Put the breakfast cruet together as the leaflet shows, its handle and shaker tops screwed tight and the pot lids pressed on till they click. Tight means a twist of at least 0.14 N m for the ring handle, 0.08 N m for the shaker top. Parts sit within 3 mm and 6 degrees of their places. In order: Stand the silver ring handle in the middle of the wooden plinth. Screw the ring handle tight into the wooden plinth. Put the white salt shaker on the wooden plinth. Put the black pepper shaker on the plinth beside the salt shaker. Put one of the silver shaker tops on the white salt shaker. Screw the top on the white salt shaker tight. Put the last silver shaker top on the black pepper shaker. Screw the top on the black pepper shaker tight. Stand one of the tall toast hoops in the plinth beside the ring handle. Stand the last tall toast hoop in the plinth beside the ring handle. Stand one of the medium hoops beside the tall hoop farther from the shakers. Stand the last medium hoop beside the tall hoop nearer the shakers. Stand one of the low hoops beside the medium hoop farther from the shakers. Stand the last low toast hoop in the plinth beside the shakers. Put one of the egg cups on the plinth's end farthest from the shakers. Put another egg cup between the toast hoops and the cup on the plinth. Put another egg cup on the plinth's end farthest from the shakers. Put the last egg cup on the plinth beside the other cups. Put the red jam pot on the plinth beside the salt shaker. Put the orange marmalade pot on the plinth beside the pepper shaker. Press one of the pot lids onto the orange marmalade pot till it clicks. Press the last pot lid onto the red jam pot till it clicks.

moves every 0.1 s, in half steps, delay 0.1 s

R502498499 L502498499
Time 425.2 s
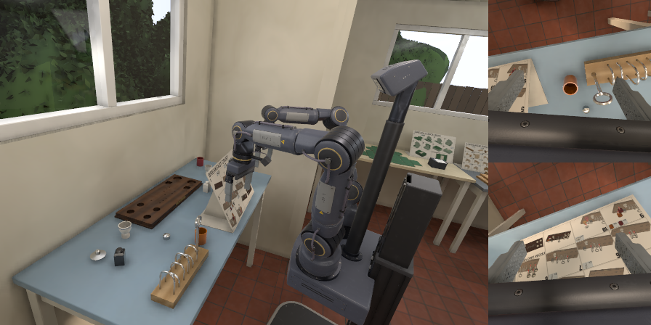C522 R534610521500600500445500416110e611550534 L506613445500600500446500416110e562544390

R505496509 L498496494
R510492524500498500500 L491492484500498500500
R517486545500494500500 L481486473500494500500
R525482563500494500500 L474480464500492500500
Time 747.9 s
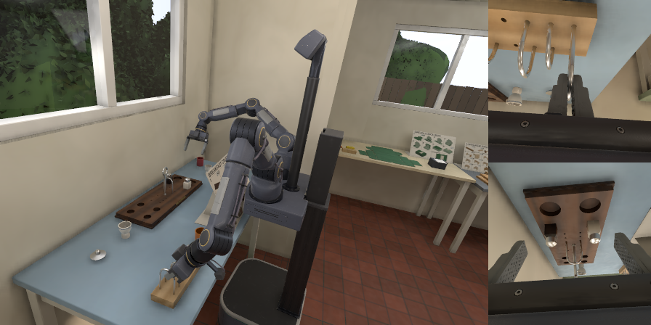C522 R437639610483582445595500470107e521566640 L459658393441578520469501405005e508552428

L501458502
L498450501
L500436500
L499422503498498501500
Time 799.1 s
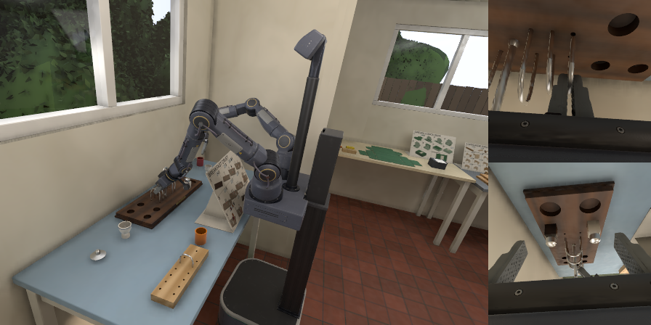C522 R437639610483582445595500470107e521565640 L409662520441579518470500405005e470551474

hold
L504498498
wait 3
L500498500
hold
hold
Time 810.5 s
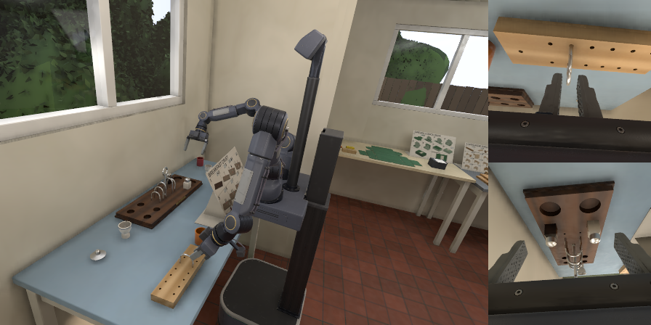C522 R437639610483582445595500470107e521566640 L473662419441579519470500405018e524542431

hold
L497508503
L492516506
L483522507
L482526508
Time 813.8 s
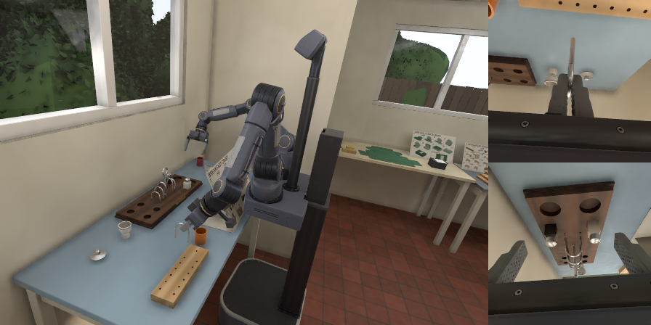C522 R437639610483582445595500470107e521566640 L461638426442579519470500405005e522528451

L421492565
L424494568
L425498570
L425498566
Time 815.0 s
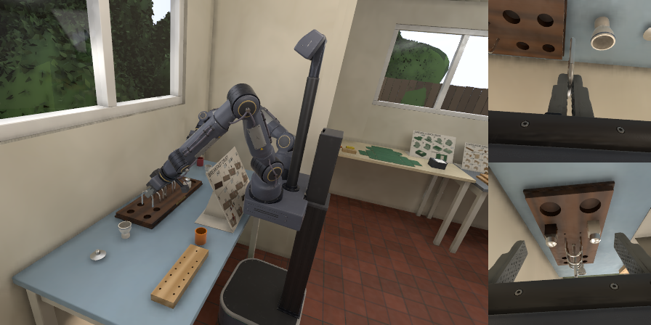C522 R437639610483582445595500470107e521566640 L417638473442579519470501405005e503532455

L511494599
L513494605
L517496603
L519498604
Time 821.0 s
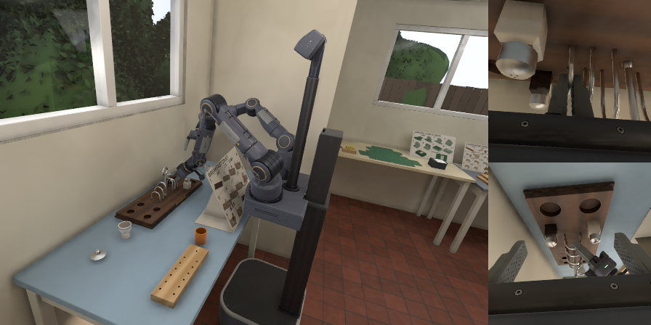C522 R437639610483582445595500470107e521565640 L421667557442579519470501405005e473550517

hold
hold
hold
hold
L501498497
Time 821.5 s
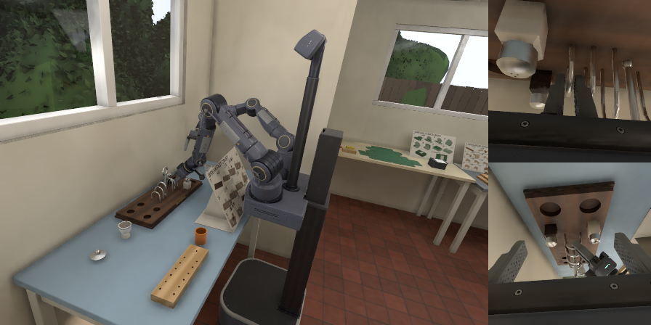C522 R437639610483582445595500470107e521565640 L421667557442579519470501405011e473550517

L505492496
L510484494
L521472493
L527464491
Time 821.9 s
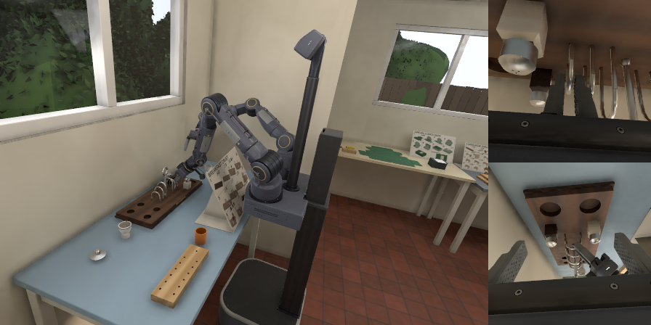C522 R437639610483582445595500470107e521565640 L422665557442579519470501405011e474548516

L521474493
hold
hold
hold
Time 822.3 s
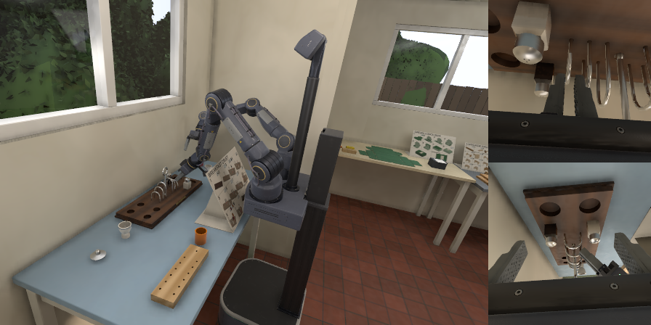C522 R437639610483582445595500470107e521565640 L426660556442579519470501405011e478543515

hold
hold
R514492503504500498500 L513484495500500500505
R529488507506500498496 L523468488500500500508
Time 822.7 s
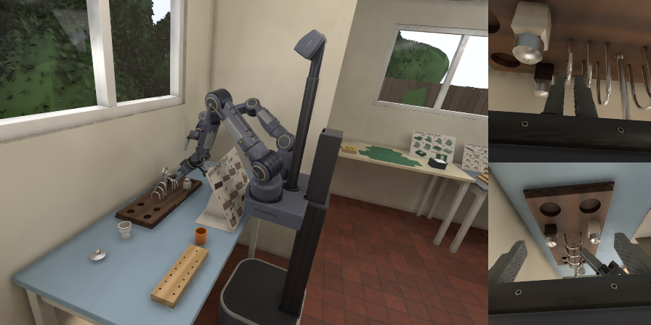C522 R437639610483582445595500470107e521565640 L426660556442579519470501405011e478543515

R547488513510500498500 L527454471
R560490519514500496490 L521450452498498496510
R566488518516500496500 L509456433495496489500
R566488518513500495495 L499468425495494483508e553464497
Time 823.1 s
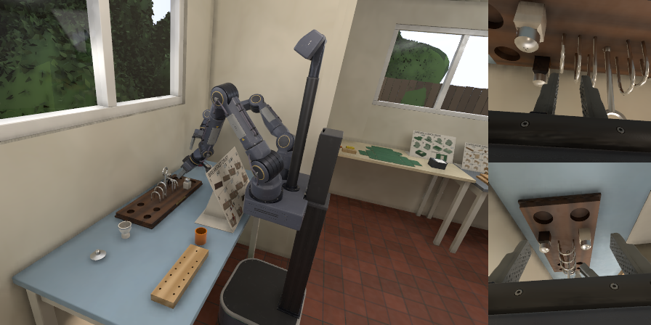C522 R446637613484586452595500470097e528558641 L430651550442580518470500405028e486535509

R556490516511500495500 L492476434496494486500e546474511
R546492511509500496500 L490480450499496492500e515486479
R539494510509500496500 L491484456499496492500
R535494507509500496495 L493486451496496491509
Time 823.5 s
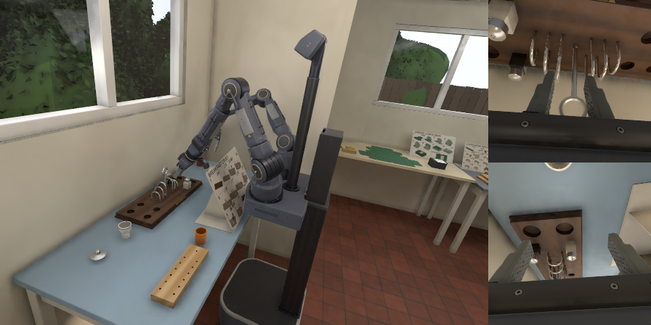C522 R458635617487590459595500469092e537549640 L429645536450585514474501404036e494529506

R550496505511500495500 L487484432495496487500
R570498506514500496496 L480480411496494484504
R578502500514498496500 L473484403498492484500
R579508493511498495500 L467492405499488481505
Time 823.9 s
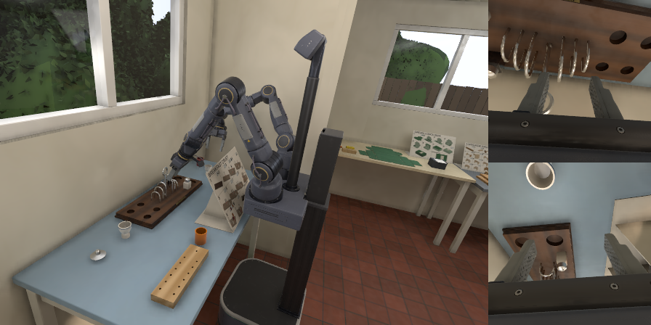C522 R469635619489594467595500469083e545542638 L425642522457590510478500402049e491529484

R574512486509500496500 L466504412499488481500
R575512478509500496495 L463510411498488484505e476532447
R576510475509500496500 L462512409498488484500e474538442
R574510476509500496496 L464508409499486483504e474544437
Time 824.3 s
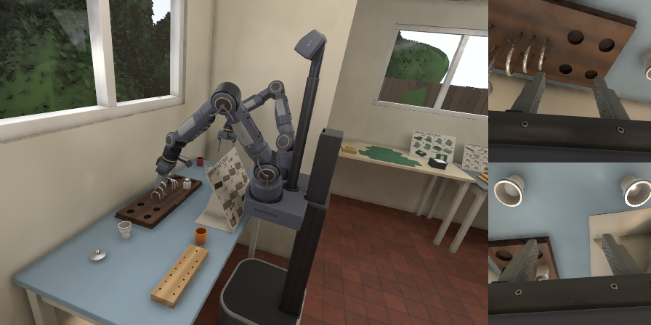C522 R486637616492596475595500470078e554535633 L417642502469595506487502401059e487535470

R574510480509500496500 L465506411499486483500e476550436
R574512485509500496497 L463506411498488484505e476556441
R569520484509500496500 L459506411498488484500e471564445
R567530483509500496500 L457510412498486484504e466574449
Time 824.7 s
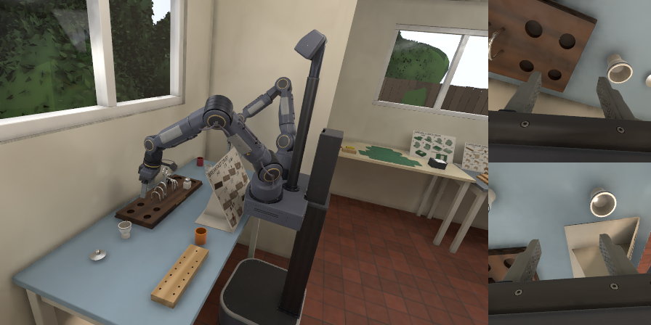C522 R502640611494598482595500469071e563529628 L409644482482598503497502400068e482545456

R555542481507500497500 L458522415498486484500
R542554482 L463534420498486484500
R524558486 L472548442499488487500
R515554489 L484558466500492494500
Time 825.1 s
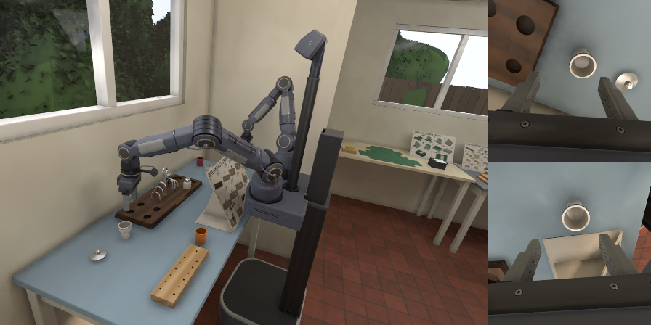C522 R513649607496599487595500469071e562529627 L400649463495600500508501400072e474561449

R508538494 L491550484498494496500
R506524498 L498534494499496498500
R504512498 L500516500
L502504499500500500500
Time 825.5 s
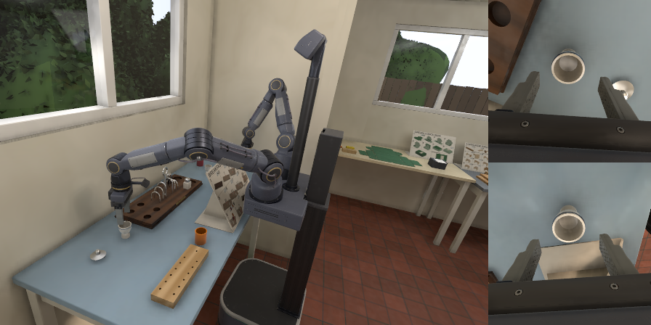C522 R515658606496599487595500469071e553532629 L397660459500600500513500401072e469571448

R503500501
hold
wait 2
R501500502
R502500504 L503496503
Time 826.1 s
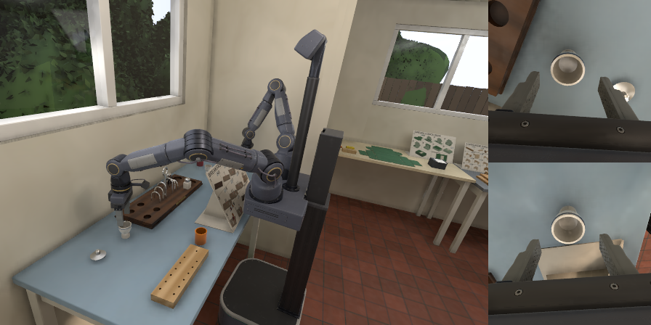C522 R515659605496599487595500469071e552533629 L397661458500600500513500401072e469571448

hold
hold
hold
R500510500500500500503 L499508503500500500503
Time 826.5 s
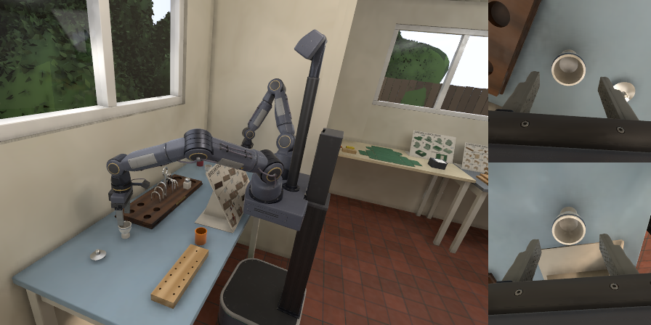C522 R515659606496599487595500469071e552533629 L397660459500600500513500401072e469571449

R500522500500500500496 L499520503500500500495
R497532499 L500532504
R499536498500500500495 L500538504
R500540496500500500495 L501538502500500500495
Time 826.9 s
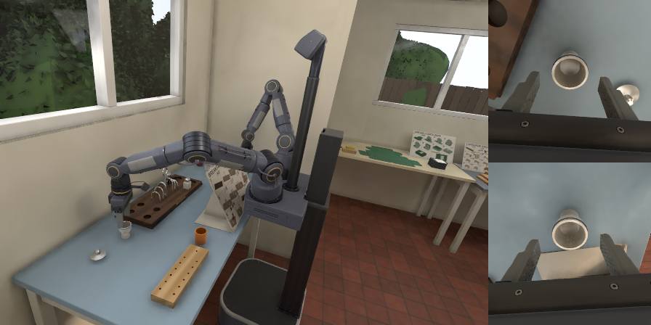C522 R514664606496599487595500469074e547535630 L396665459500600500513500401074e467574449

R502542495 L503536501
R503532497501500502497 L504528500501500502497
R504520498 L504518500
R504508498 L503506501
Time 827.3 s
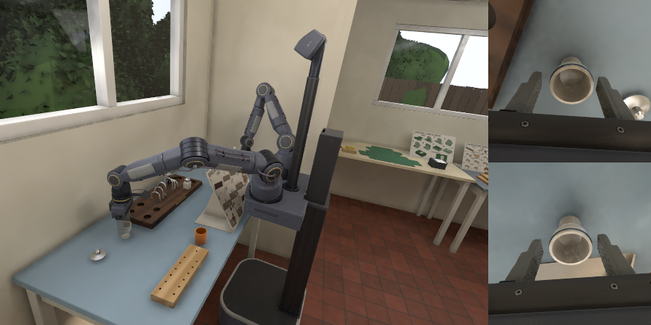C522 R514672605496599487595500469069e536540629 L396673460500600501513501401069e466579449

R502502499
hold
R503500501500500500495 L503498501498500501495
hold
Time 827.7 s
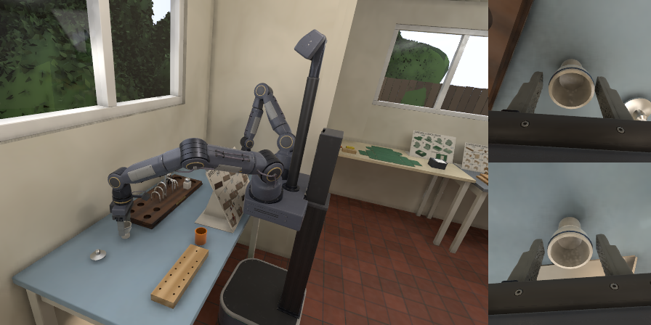C522 R514673605496599487595500469063e534540627 L396674460500600501513501401064e466579448

R503500501500500500495 L503496501500500500495
hold
R503498501500500500495 L502498499500500500495
hold
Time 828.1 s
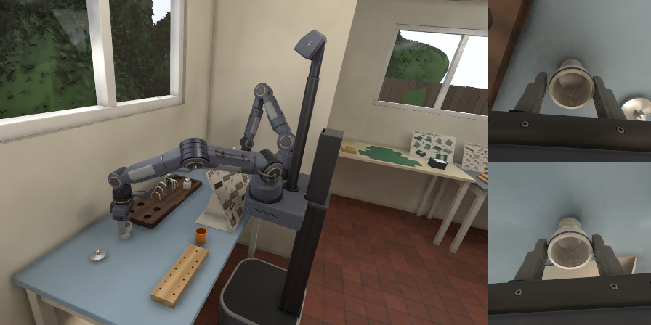C522 R514673605496599487595500469053e534540628 L396674460500600500512500401054e466579449

R503500501500500500495 L503498501500500500495
hold
L503498501500500500495
R502498499498500501505
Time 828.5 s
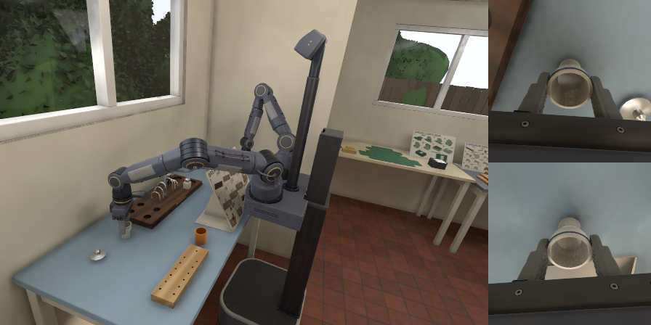C522 R514673605496599487595500469048e534540628 L396674459500600500512500401048e466579449

hold
R503500501500500500500
hold
hold
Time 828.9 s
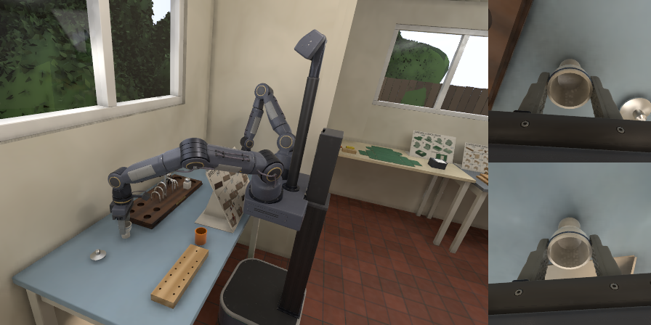C522 R514673605496599487595500469048e534541628 L396674460500600500512500401048e466579449

R501482502 L503486501500498500500
R502464504 L503472501
R507444506 L503456503500496500500
R506430508 L505452507500494500500
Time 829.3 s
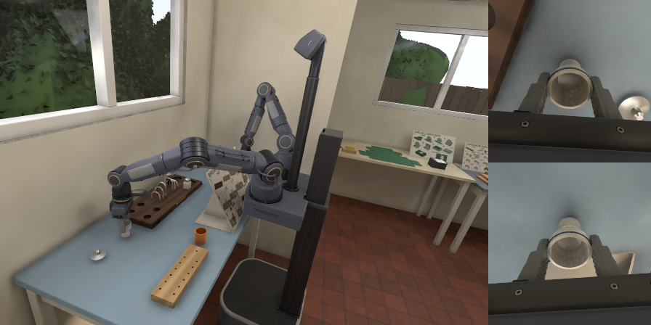C522 R514670605496599487595500469048e539538630 L396671460500600500513500401048e466578449

R494420516 L498452520500492500500
R477422523 L491462536500490500500
R456434529 L487476547500490500500
R439446536 L487490553500488500500
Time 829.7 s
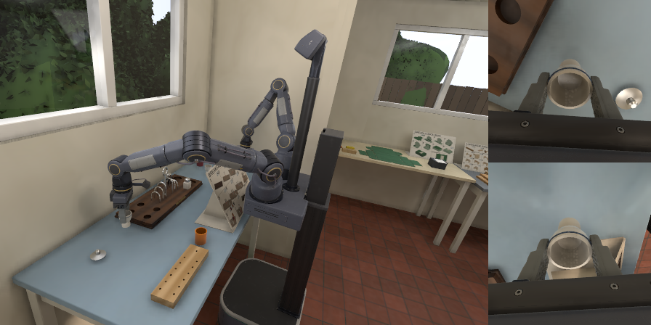C522 R512653608496599487595500469048e558531629 L395662464500600500519500402048e467573451

R433454536 L489496557500488500500
R432454535 L487494557500488500500
R431454531 L491496556500488500500
R427456528 L493498557500488500500e484502539
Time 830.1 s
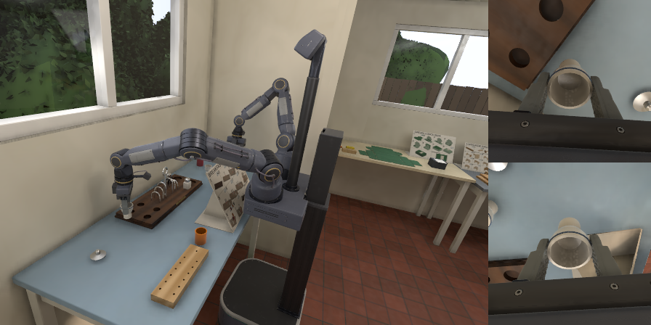C522 R498642616496599487595499469048e558532630 L392661476500600500528500404048e463573457

R423464517 L491500558500488500500
R419470508 L490504558500488500500
R425476501 L491516545500492500500
R436480498 L492522534
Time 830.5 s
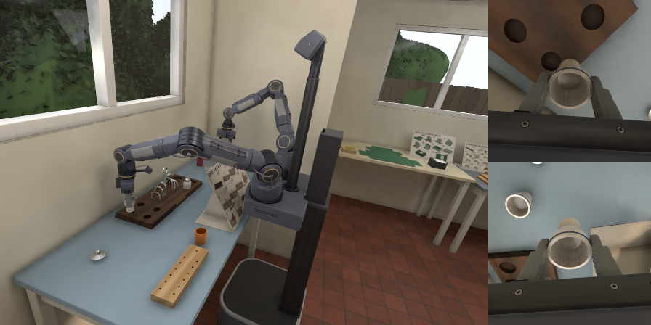C522 R481634620496599487595499469048e550535632 L390662488500600500537500407048e460575465

R456486499 L495520519
R473490503 L498514510
R488494503 L502508504
R498496501
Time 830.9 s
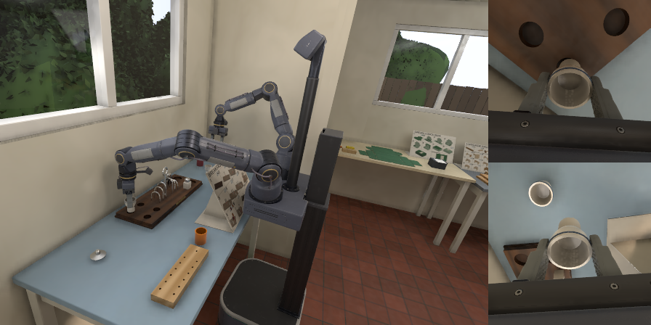C522 R470631620496599487595499469048e543538632 L388666493500600500538500408048e457579469

hold
hold
hold
L498496501
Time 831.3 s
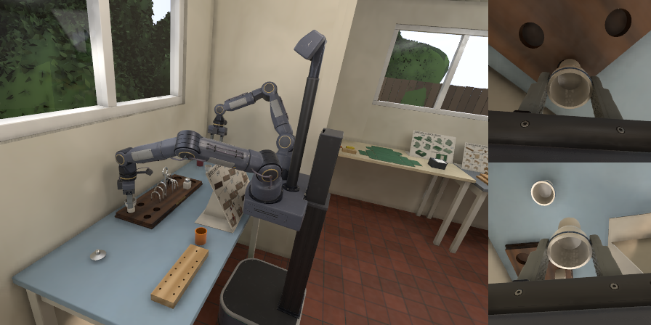C522 R469631620496599487595500469048e542539632 L388667494500600500538500408048e457579469

L497496503
L499498503
L503500501
L503500501
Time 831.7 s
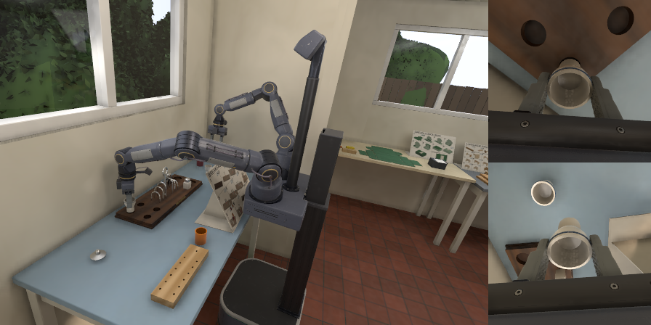C522 R469631620496599487595500469048e542539632 L387667494500600500538500408048e457580470

L503502501
L503504501
L502504499
L504504498
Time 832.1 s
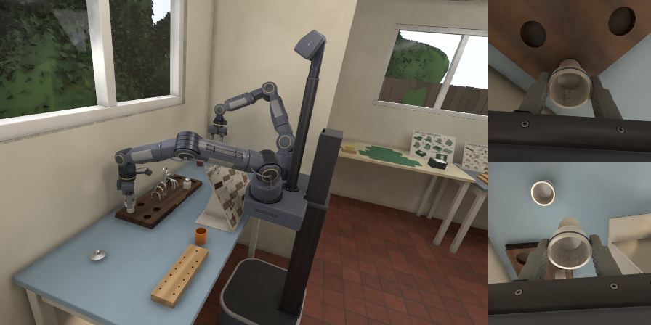C522 R469631620496599487595500469048e542539632 L387668494500600500538500408048e457580470

L504504500
L503504501
L501504502
L501504502
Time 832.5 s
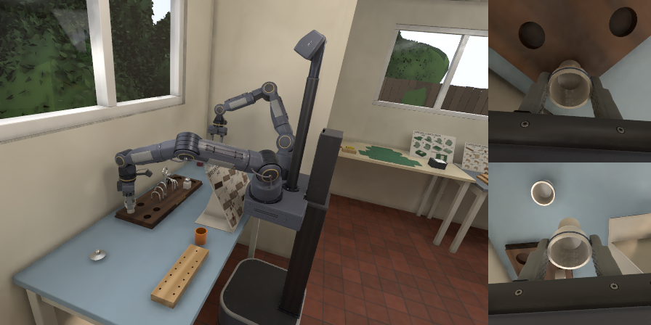C522 R469631620496599487595500469048e542539632 L387669494500600500538500408048e456581470

L501504502
L503502501
L503502501
L502502499
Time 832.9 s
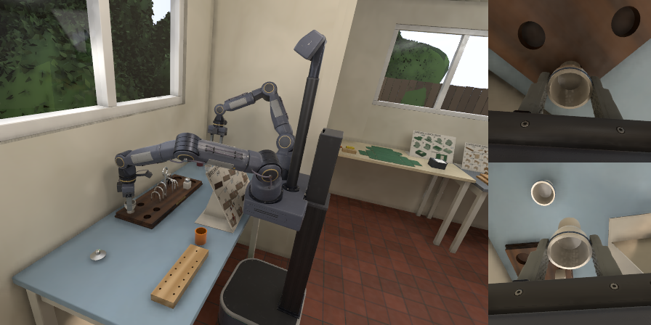C522 R469631620496599487595500469048e542539632 L387670494500600500538500408048e456582470

L502502499
L502502499
L502502499
L502504499
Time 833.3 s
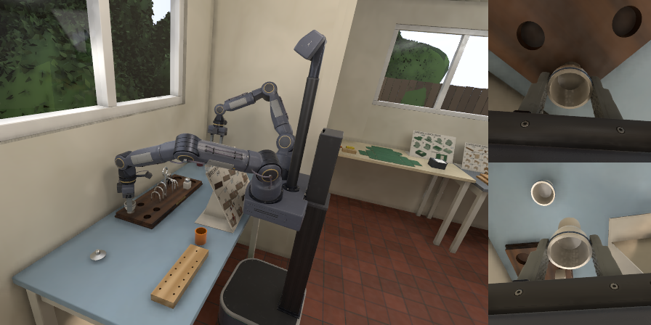C522 R469631620496599487595500469048e542539632 L387671494500600500538500408048e456583470

L503506501
L502498499
L502496499
hold
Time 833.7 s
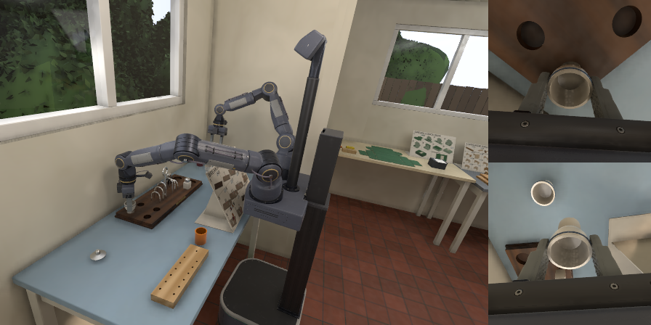C522 R469631620496599487595500469048e542539632 L387671494500600500538500408048e456583470

hold
hold
hold
L503498501500500500516
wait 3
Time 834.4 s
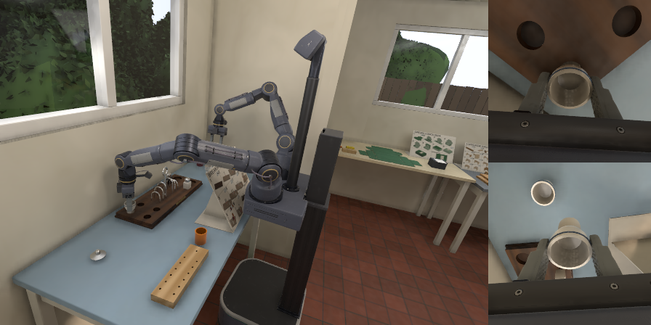C522 R469631620496599487595500469048e542539632 L387671494500600500538500408052e456583470

hold
hold
L502492499499500503495
L502470499
